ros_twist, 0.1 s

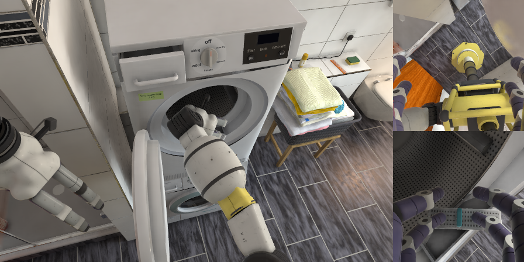R 1008 -157 1206, 65 -9 -75, -15 -99 -1, 55, tips 29 -40 234, 29 41 234, -29 40 234, -29 -40 234. L 454 112 1477, 0 0 -100, -12 -99 0, 202, tips 29 117 235, 29 -117 234, -29 -117 234, -29 117 234. Camera 335 -281 2125, 55 13 -83, 31 -95 5

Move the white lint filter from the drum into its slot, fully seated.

right_twist: {linear: {x: 0.001, y: -0.004, z: -0.003}, angular: {x: 0.02, y: 0.01, z: -0.12}}
right_gripper: {position: 0.055}
right_thumb: {thumb_x: 0.000, thumb_y: 0.000, thumb_z: 0.000}
right_index: {index_x: 0.000, index_y: 0.000, index_z: 0.000}
right_middle: {middle_x: 0.000, middle_y: 0.000, middle_z: 0.000}
right_ring: {ring_x: 0.000, ring_y: 0.000, ring_z: 0.000}
left_twist: {linear: {x: 0.000, y: 0.000, z: 0.000}, angular: {x: 0.00, y: 0.00, z: 0.00}}
left_gripper: {position: 0.202}
left_thumb: {thumb_x: 0.000, thumb_y: 0.000, thumb_z: 0.000}
left_index: {index_x: 0.000, index_y: 0.000, index_z: 0.000}
left_middle: {middle_x: 0.000, middle_y: 0.000, middle_z: 0.000}
left_ring: {ring_x: 0.000, ring_y: 0.000, ring_z: 0.000}
